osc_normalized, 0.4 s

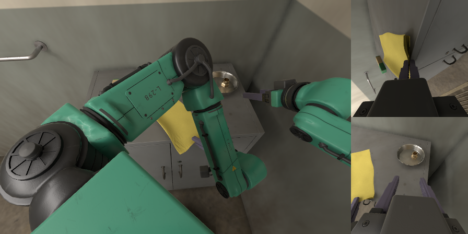R 558 83 169, 45 59 -67, 80 -60 0, 50. L 373 169 12, 21 79 -57, -14 -55 -82, 2. Camera 110 46 548, 45 38 -81, 64 -77 0

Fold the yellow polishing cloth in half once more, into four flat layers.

[0.002, -0.003, -0.001, 0.000, 0.000, 0.000, -0.26, 0.035, 0.126, 0.244, -0.297, 0.083, -0.005, 1.00]
